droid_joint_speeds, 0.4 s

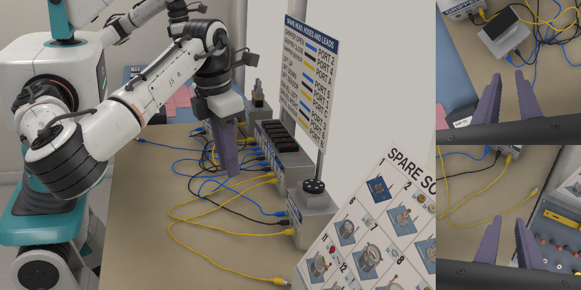R joints 111 74 -82 113 102 -103 27, 406 -351 1100, 19 5 -98, 24 -97 0, 23. L joints 91 72 -59 113 99 -109 29, 405 348 1100, 18 -5 -98, -24 -97 0, 23. Torso joints 366. Base. Camera 259 -1069 1497, 15 89 -43, 99 -17 1

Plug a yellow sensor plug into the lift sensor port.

[0.00, 0.00, 0.00, -0.02, 0.00, 0.00, -0.03, 0.82, 0.00, 0.00, 0.00, 0.00, 0.00, 0.00, 0.00, 0.82, 0.000, -0.022, -0.001, 0.393]
